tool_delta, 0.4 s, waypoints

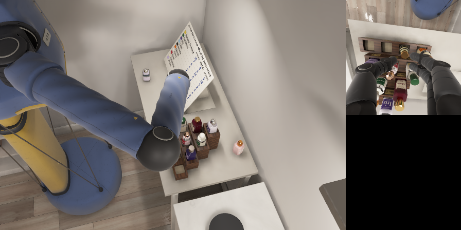R 7 1300 787, 0 100 0, -30 0 95, 31, tips 0 -28 177, 15 26 178, -15 27 178. Base. Camera 1456, 1 83 55, 100 -1 0

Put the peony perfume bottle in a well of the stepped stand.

R493444450499499461503t500498500i500502500m500501500 B500500500
